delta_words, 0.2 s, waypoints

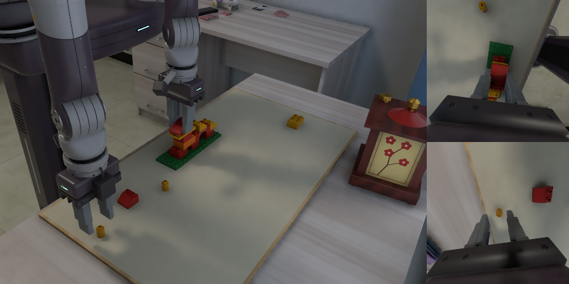R -187 526 501, 0 100 0, 57 0 82, 37. L -52 483 770, 0 100 0, -82 0 57, 31. Base. Camera 583, 3 57 82, 100 -5 0

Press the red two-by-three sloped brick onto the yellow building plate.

R right 0 L down 2 cw 1 close 10 B501500500
